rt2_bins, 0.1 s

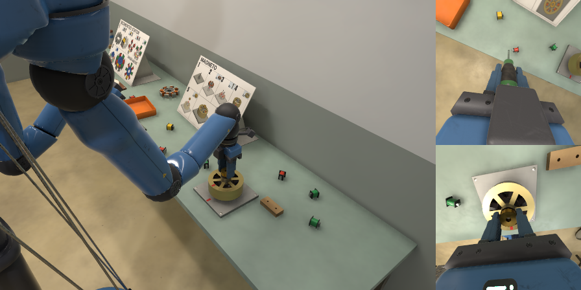R 546 -153 107, 0 0 -100, -22 -97 0, 34. L 449 242 241, 52 0 -85, 0 -100 0, 30. Base. Camera -134 -668 836, 63 51 -59, 64 -77 1

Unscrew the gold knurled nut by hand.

0 129 128 128 128 128 131 122 128 128 128 128 128 128 254 128 128 128
